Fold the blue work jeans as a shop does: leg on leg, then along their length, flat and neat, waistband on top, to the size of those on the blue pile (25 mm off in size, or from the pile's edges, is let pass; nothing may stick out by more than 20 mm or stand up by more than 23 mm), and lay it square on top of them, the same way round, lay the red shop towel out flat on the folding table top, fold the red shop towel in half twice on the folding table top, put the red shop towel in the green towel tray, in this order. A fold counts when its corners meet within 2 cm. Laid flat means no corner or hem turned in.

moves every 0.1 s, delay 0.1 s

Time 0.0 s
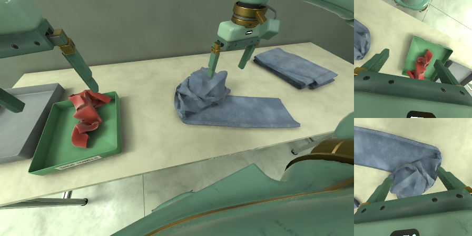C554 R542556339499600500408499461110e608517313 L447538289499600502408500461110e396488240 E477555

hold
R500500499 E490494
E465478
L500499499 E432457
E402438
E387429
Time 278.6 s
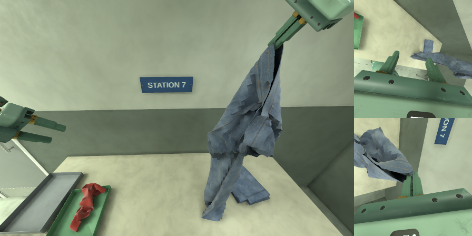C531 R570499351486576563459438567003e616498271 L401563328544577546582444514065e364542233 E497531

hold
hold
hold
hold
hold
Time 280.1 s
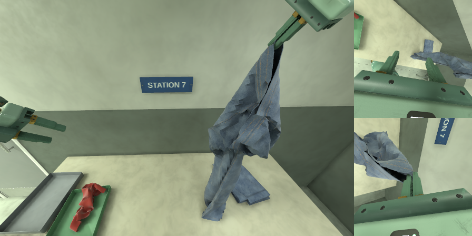C531 R570499351486576563459438567003e616498271 L401563328544577546582444514065e364542233 E497531

hold
hold
hold
hold
hold
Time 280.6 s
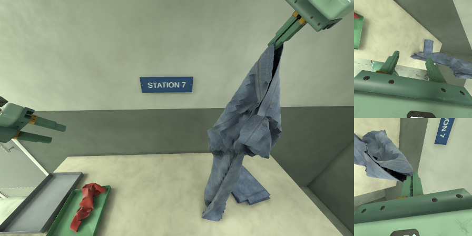C531 R570499351486576563459438567003e616498271 L401563328544577546582444514065e364542233 E497531

hold
hold
hold
hold
hold
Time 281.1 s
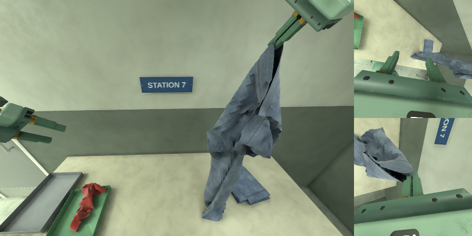C531 R570499351486576563459438567003e616498271 L401563328544577546582444514065e364542233 E497531

hold
hold
hold
hold
hold
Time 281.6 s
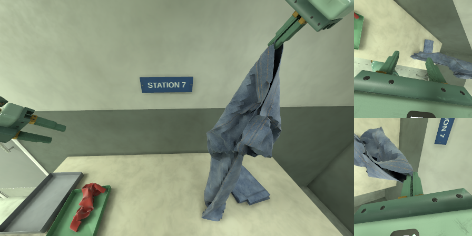C531 R570499351486576563459438567003e616498271 L401563328544577546582444514065e364542233 E497531

hold
hold
hold
hold
hold
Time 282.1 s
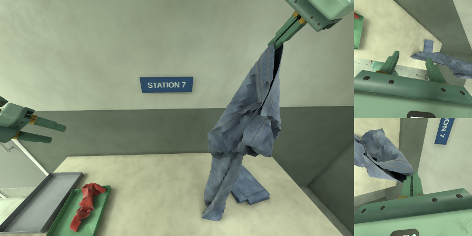C531 R570499351486576563459438567003e616498271 L401563328544577546582444514065e364542233 E497531

hold
hold
hold
hold
hold
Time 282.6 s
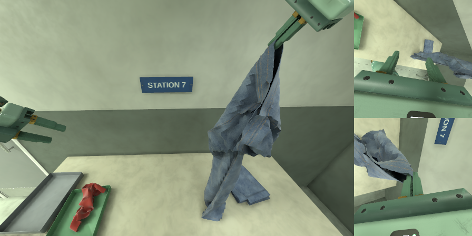C531 R570499351486576563459438567003e616498271 L401563328544577546582444514065e364542233 E497531

hold
hold
hold
hold
R500499498 L501501500
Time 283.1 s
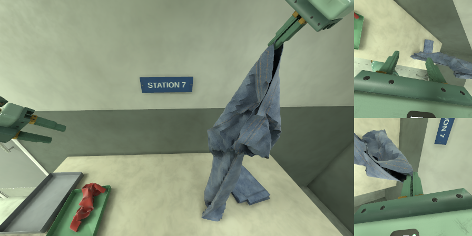C531 R570499351486576563459438567003e616498271 L401563328544577546582444514065e364542233 E497531

R500502498e501504500 L502504501e500504502
R500506499e500509501 L502508501e500509503
R500510499e500513501 L501512500e500513502
R500513499e500516501 L499514500e500516501
R500516498e500519501 L499517499e500519500
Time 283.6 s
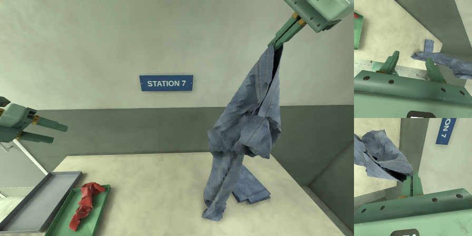C531 R571500351486576563459438567003e616499271 L402564329544577546582444514065e364543234 E497531

R500519498e500522501 L500521499e500522500
R499522498e501524501 L500524499e500523500
R499525499e502525501 L500527499e500523499
R500524499e502524501 L500525499e500522499
R500519499e501521501 L500520499e500521500
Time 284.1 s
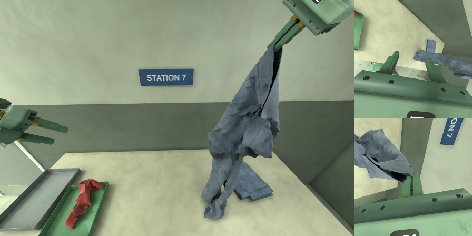C531 R570501351486576563459438566003e617500272 L402565329544577546582444514065e364543234 E497532

R500518498e500520500 L499520499e500520500
R500518498e500521500 L499520499e500521500
R500519498e500521501 L499519499e500521500
R500518499e500520501 L500520499e500521501
R500517499e499519501 L500519499e500520501
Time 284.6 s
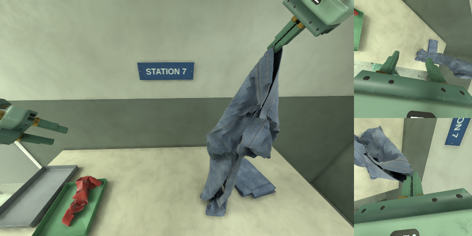C531 R570501351486576563459437566003e617501272 L402566328544577546582444514065e364544233 E497531

R500518499e500520501 L500520499e500520500
R500519499e500521501 L500520499e500520500
R500519499e500520500 L500520499e500520501
R500518499e499520500 L500519499e500521501
R500520499e500522501 L500522499e500522501
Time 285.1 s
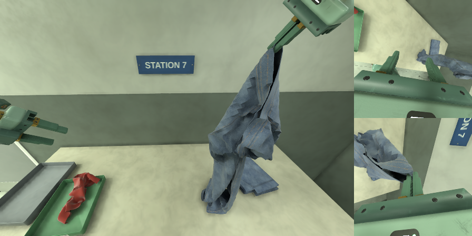C531 R571501351486576563459438567003e617501272 L402565328544577546582444514065e364544233 E497531

R500519499e500522501 L500521500e500521501
R500521499e501522501 L500522500e500521501
R500520499e500521501 L500520499e500521500
R500519499e500521501 L500520499e500521500
R500520498e500522502 L500521499e500521500
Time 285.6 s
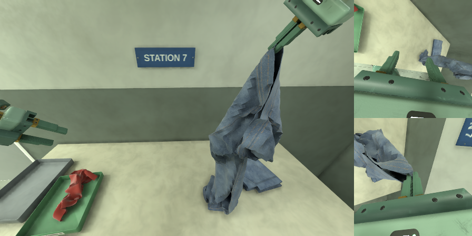C531 R571501350486576563459438567003e617501272 L402565327544577546582444514065e364543232 E497531

R499519499e500522502 L499522499e500521500
R500520499e500522502 L500522499e500522500
R500521499e501522501 L500522499e500522501
R500520499e500522502 L500521499e500521501
R500520499e500522502 L500521499e500521501
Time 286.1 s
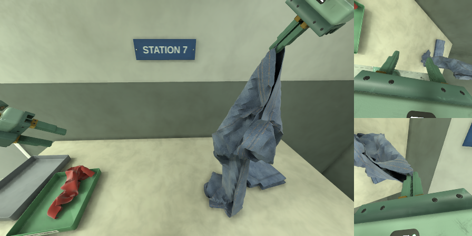C531 R571501349486576563459437566003e618502271 L402566326544577546582444514065e364543231 E497531

R500520499e500522502 L500521500e500521501
R500520499e500522502 L500522500e500521501
R500521499e501522502 L500522499e500521500
R500522499e501524503 L500523499e500521500
R500522499e501524503 L500523499e500521500
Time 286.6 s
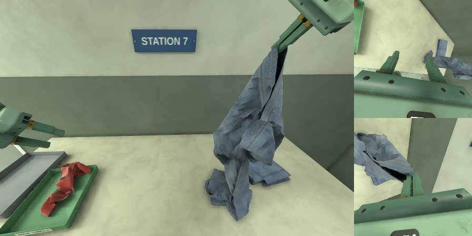C531 R571501347486576563459437566003e619502270 L402566324544577546582444514065e364542229 E497531

R499522499e501523503 L499522500e500520500
R500520499e500522503 L500521499e500519500
R500520499e501523503 L500521499e500520500
R500520499e501523503 L500522499e500519500
R500520499e501523503 L500521499e500518500
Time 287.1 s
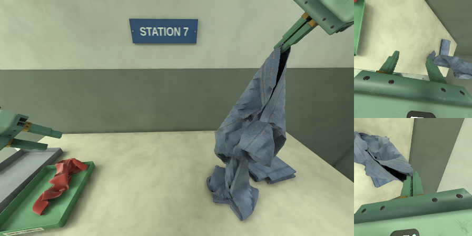C531 R571501344486576563459437566003e619503269 L402565321544577546582444514065e364541226 E497531

R500517499e500521503 L500519499e500518500
R500514498e499519504 L500515499e500518501
R500510498e499515503 L500511499e500513501
R500506498 L500507499
R500503498e500505501 L500504499e500502500
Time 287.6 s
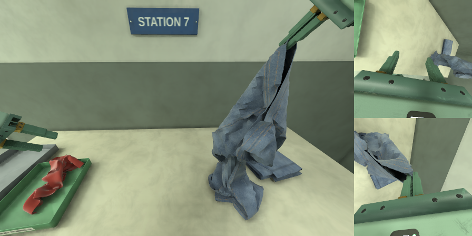C531 R571499341486576563459437566003e620503268 L402563318544577546582444514065e364539223 E497532

hold
hold
hold
hold
hold
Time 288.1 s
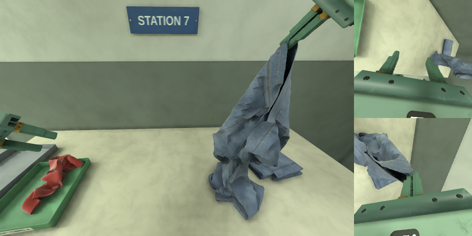C531 R571499341486576563459437566003e619503268 L402563318544577546582444514065e364538223 E497531

hold
hold
hold
hold
R493512497500500501500
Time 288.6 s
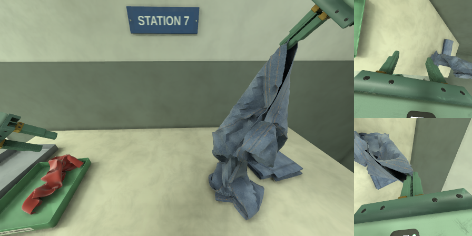C531 R571499341486576563459437566003e619503268 L402563318544577546582444514065e364538223 E497531

R485524496499501502500
R482529497498501503500
R481528497498501503500
R481528497498501503500
R480528497499501503500
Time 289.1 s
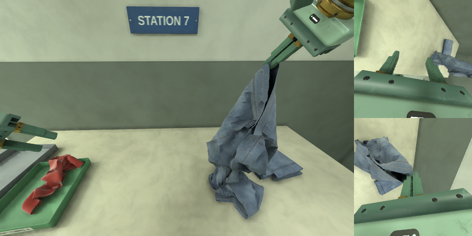C531 R562513340484577561463438569003e621509271 L402563318544577546582444514065e364538223 E497531

R480527497499501503500
R480526496498500503500
R479526496498500503500
R478527496498501503500
R478527496498501503500
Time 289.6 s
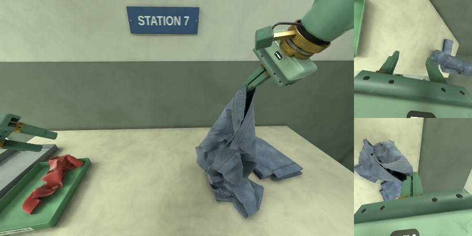C531 R551528338481578559468438572003e621513276 L402563318544577546582444514065e364538223 E497531

R478526496498500503500
R477526496497499503500
R477526497497499504500
R476527497497500504500
R476527495498500504500
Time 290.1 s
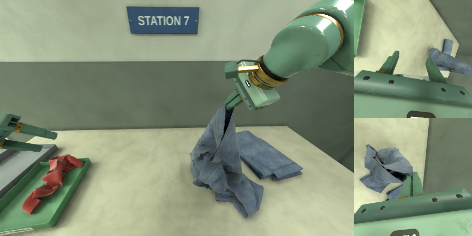C531 R539543337477580555472440575003e617518283 L402563318544577546582444514065e364538223 E497531

R476527495498500504500
R477526496497500504500
R477526496497500503500
R478525497498500503500
R478525496498500504500
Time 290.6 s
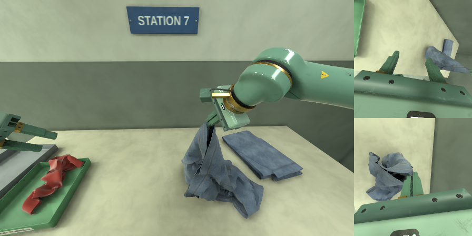C531 R526558335472581552475442578003e611523291 L402563318544577546582444514065e364538223 E497531

R477526495497500504500
R477526495497499504500
R476525496497499504500e485510513
R476523496498500504500
R477519496498500503500
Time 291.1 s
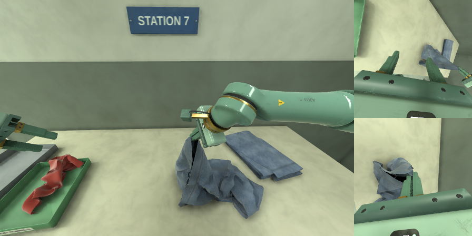C531 R514572333466581547479445581003e603530298 L402564318544577546582444514065e364538223 E497531

R486512497 L500500499
hold
R500500499500500501500
R501499499
hold
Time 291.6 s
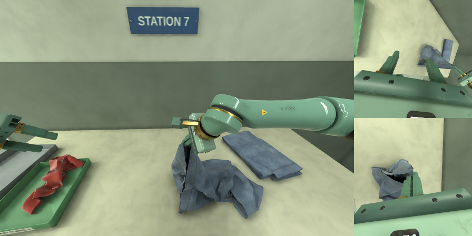C531 R510575332465582546480446581003e600532300 L402564318544577546582444514065e364538223 E497531

hold
hold
R499501500e499505502 L500504500e500504501
R499509500e499514504 L500512500e500508500
R500519500e500523505 L500520501499500500500e501509499
R500526500499500500500e500528506 L500526501e501509498
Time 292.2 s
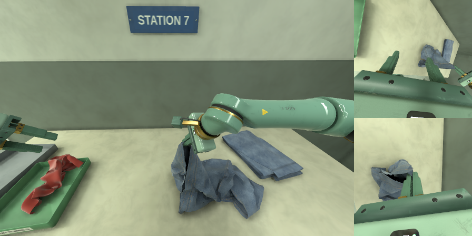C531 R510575331465582546480445581003e601534301 L402564318544577546582444514065e365538222 E497531

R500525500e500527506 L501526500e501509498
R500519500e500521505 L500518499e501508497
R501516499e500518505 L500516499e502507498
R501518499e500521506 L500518499e502508499
R500520500e500523506 L500520500e503509499
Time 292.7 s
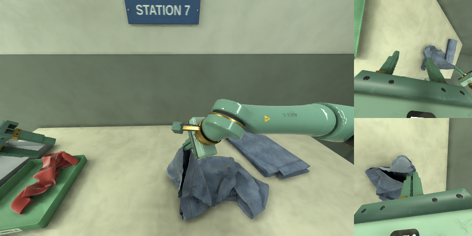C531 R510576328465582545480446582003e601536300 L403566314544577546582444515065e366532218 E497531

R500520500e500523507 L500520500e503508498
R500519499e500523507 L500519499e504507498
R500514498e499521507 L500514498e505506497
L501506498501500500500
R500500499501500500500
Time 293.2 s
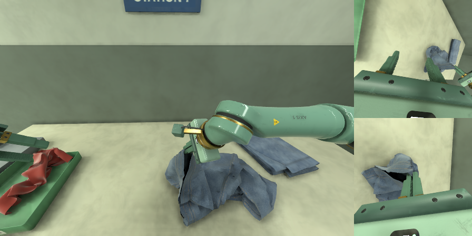C531 R510574323465582545480446582003e601535298 L403563309544577546582444515065e368523211 E497532

hold
hold
hold
hold
hold
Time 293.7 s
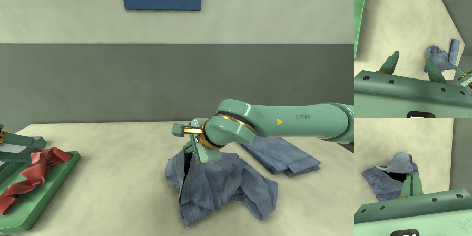C531 R510574323465581546480445581003e601534298 L403563309544577546582444514065e368523211 E497531

L500499499
hold
hold
R492505498499500501500
R481512496497501502500
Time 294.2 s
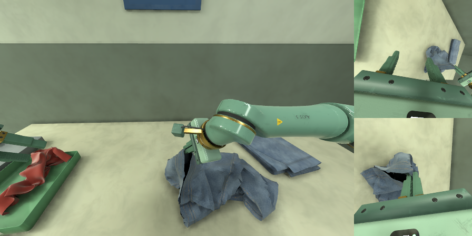C531 R509575323464582546480446582003e600535299 L403563309544577546582444514065e368523211 E497531

R475517495497501503500
R475517495497500503500
R476517495497500503500
R476518496497500503500
R475519496497500504500
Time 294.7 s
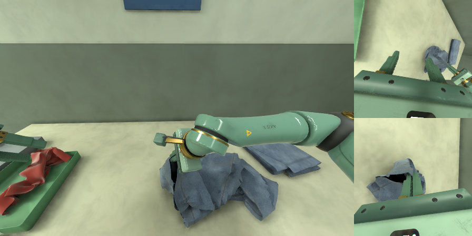C531 R496584320461582541483450585003e589542304 L403563309544577546582444514065e368523211 E497531

R474517496497500504500
R474516495497500503500
R474517494496500503500
R474517493496500504500
R474516493497500504500
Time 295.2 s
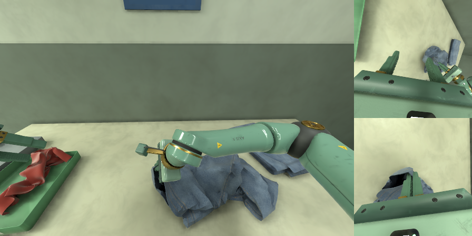C531 R482594318456583535486455588003e577550307 L403563309544577546582444514065e368523211 E497531

R474516494497500503500
R475516495497500503500
R475517496497500504500
R474517497497500504500
R474517497497501504500
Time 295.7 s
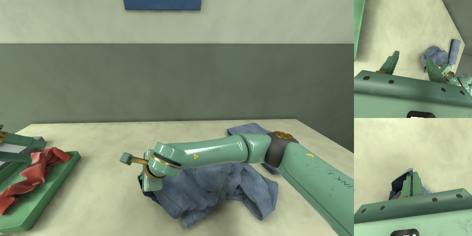C531 R468603315451582530489460591003e566559307 L403563309544577546582444514065e368523211 E497531

R474517496497501504500
R474517495496500505500
R474517494496500505500
R474516495497500505500
R474515496497500505500
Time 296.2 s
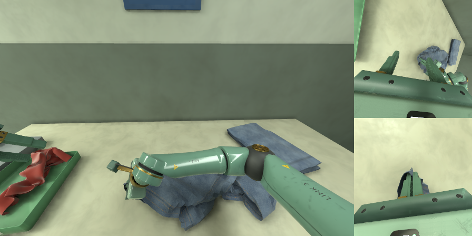C531 R454613313446580525493465594003e555569304 L403563309544577546582444514065e368523211 E497531

R474516496496501505500
R475517496496501504500
R475517496497500504500
R475516496497500505500
R483511497
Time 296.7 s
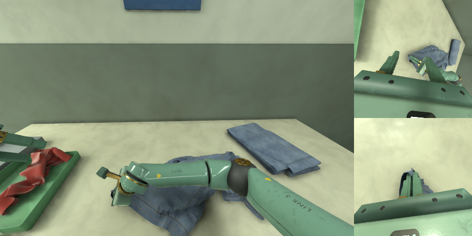C531 R440622311440577520496472596003e545577298 L403563309544577546582444514065e368523211 E497531

R493504499499500502500
R499500500
hold
hold
hold
hold
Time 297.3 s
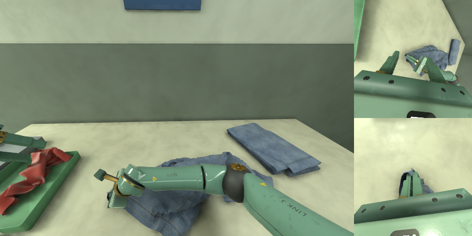C531 R439623311439577520496472596003e544579297 L403563309544577546582444514065e368523211 E497531

E499504
E496522
E492548
E489566
E490564
hold
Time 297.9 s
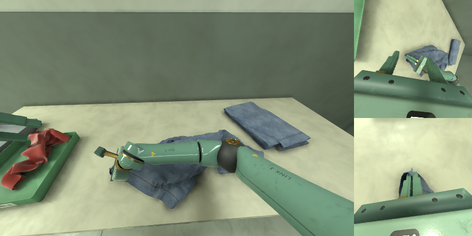C544 R436619311438577517493472596003e541574301 L400559308542577548581444517065e369518209 E495544

hold
hold
hold
hold
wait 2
R500499499500500500525
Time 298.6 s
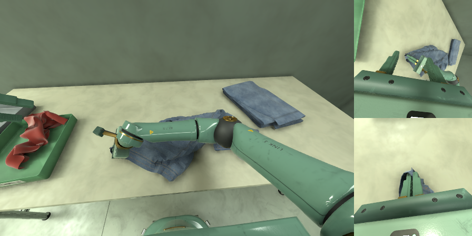C548 R435617311438577517492472596003e541573302 L399557308542577548581444518065e369517208 E494549

hold
hold
R500500500
R503496499500500500503
R511484494
